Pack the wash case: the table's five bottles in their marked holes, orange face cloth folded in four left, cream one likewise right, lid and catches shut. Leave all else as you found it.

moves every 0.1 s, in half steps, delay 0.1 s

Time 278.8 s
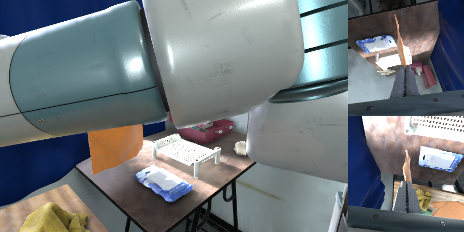C516 R466547455464590475571509430003e563449496 L430545419548566557429491570003e420518300

hold
hold
hold
hold
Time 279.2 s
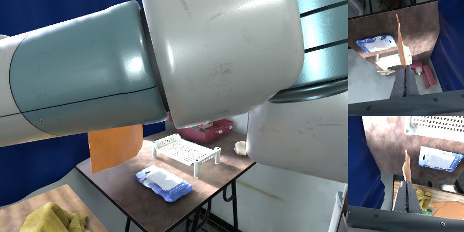C516 R466547455464590475571509430003e563449496 L430545419548566557429491570003e420518300

hold
hold
hold
hold
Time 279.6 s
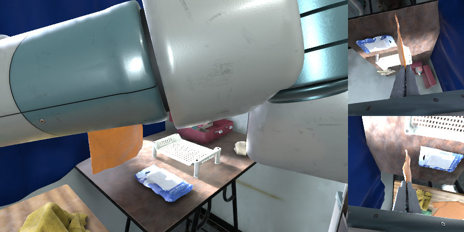C516 R466547455464590475571509430003e563449496 L430545419548566557429491570003e420518300

hold
hold
hold
hold
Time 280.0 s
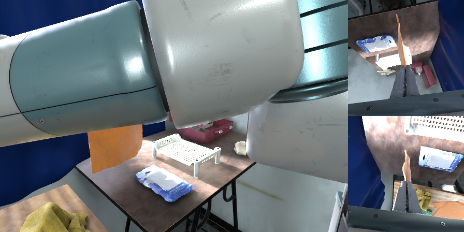C516 R466547455464590475571509430003e563449496 L430545419548566557429491570003e420518300

hold
hold
hold
R502510499502500499500e491512504 L501508497
R504522498e488522508 L500520496498498501500
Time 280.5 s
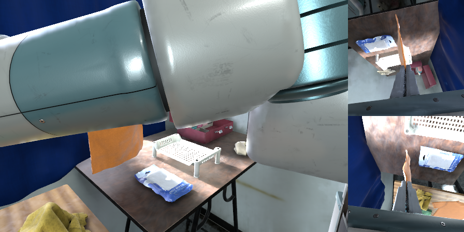C516 R466547455464590475571509430003e563449496 L430545419548566557429491570003e420518300

R506536499503500497500e483536512 L500536496
R506546499505500496500e483546516 L500546496497498503500
R507552501505500496500e481552517 L502552495497500503500
R505552502505500496500e481554517 L500554496497500503500
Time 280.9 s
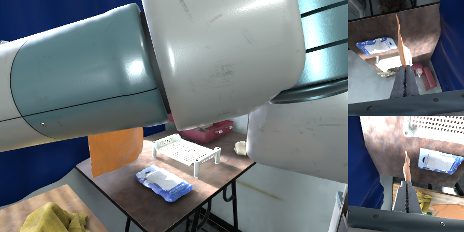C516 R466552455466591477571509430003e562453498 L430550419548567557429492570003e421520300

R501546506e483556516 L496548502497500503500
R492540512504500498500e483560516 L489542509
R479534522e482562514 L479536521
R470532531e476556511 L469534529498498501500
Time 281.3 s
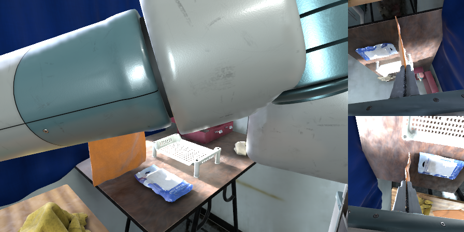C516 R466560457468592479571509430003e560462500 L429558419546569556429491570003e422524300

R465532533 L466534533
R465534533 L466534533
R467538530 L467538530
R471540528 L469540529
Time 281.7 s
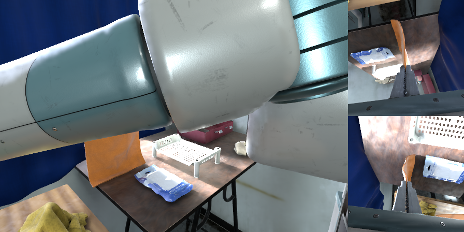C516 R461566462468592479571509430003e556469502 L424564424546569555429492570003e422525307

R473540528 L470540526
R473540528503500501500 L471540528501500502500
R472542530505500502500 L470540526502498505500
R472542530508500503500 L470542526503498507500
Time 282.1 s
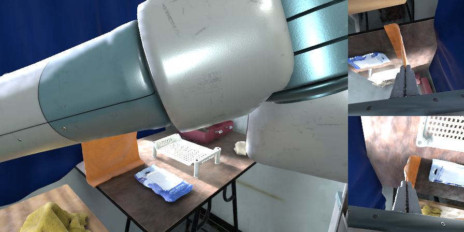C516 R456573467468592479571509430003e552474502 L419571429546569555429492570003e424527314

R471542528509500505500 L470542526504498509500
R472540526509500505500 L472542526504498509500
R474538525509502505500e477540497 L473540523502498510500
R479536522509500505500e479538498 L477536521502498510500
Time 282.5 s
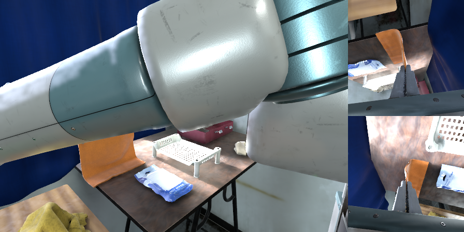C516 R451580472466593483571513431003e548479501 L414578434544570557429488569003e426529321

R484528518508500503500e481532497 L482528514
R488520512506500504500 L488520512502500505500
hold
hold
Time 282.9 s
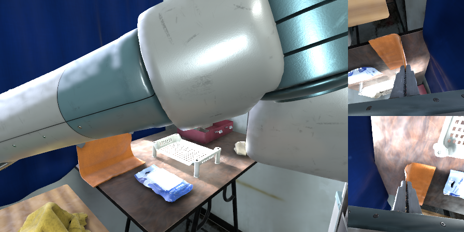C516 R448585476465593486571517431003e546483501 L410583437541571558429484569003e428530325

L499500498
L501498497501498502500
hold
hold
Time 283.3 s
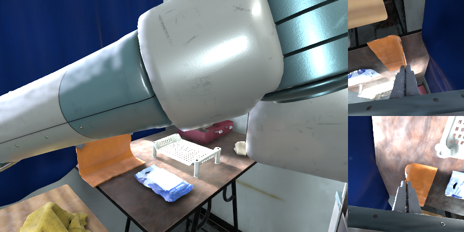C516 R447586476464592487570518431003e546484501 L410584438540571558430483569003e428531326

hold
L501498497
hold
R503500497502500499500 L505500496503500501500
R506506493504500500500e497510499 L509506491503500503500
R512512488506500504500e503520503 L515512485505500506500
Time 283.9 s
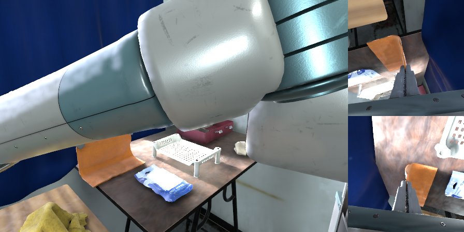C516 R447586476464592487570518431003e546484501 L410584438539571558429483569003e428531325

R518518486509500505500e512532508 L521520478507500510500
R520522482511500506500e515538509 L526524475508500514500
R522528481511500506500e515550509 L532532473511500515500
R522532481514502507500 L532534473511500515500
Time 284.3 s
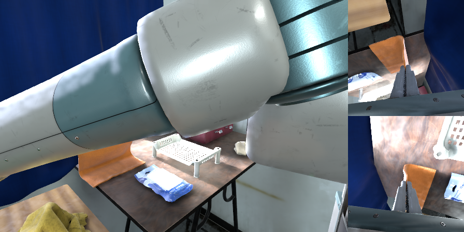C516 R449589474463592491570522432003e547487502 L412587435536571560430477568003e427535318

R521532479514502507500e521570508 L526534475509500516500e503526463
R520530480515502509500e535606509 L522532477510498517500e506522454
R520530482517502508500e548644505 L521532479510498517500e506522456
R521530488517502510500e553656496 L520532480510498517500
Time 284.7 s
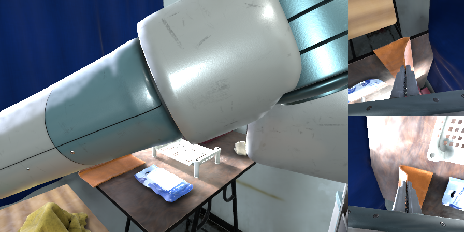C516 R453594471460591498569529433003e551498504 L417593431529571564433468567003e428539309

R521530488520504511500e549654487 L520532482510498517500
R521534488521504513500e545648478 L520536480509498520500
R521538488521504513500e539636469 L519540478509496520500
R521540488520504511500e535620465 L519540478509496520500
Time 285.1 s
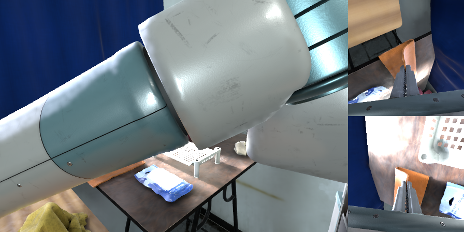C516 R455599469456590506567537435003e560522503 L419598429522570568435459564003e429543301

R518540487517504510500e528602465 L517540479511496519500
R517538488517504508500e522586466 L514538483508496518500
R513534490514504507500e517570470 L510532487507496516500
R510526493511504506500e512552477 L507524490506496513500
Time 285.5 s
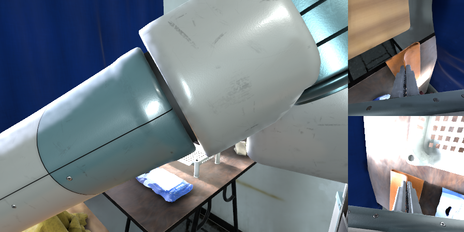C516 R459606467451585517563548439003e565539497 L423606426512568572440447560003e431548294

R509518496e509534485 L505518491
hold
R504502498503500501500
hold
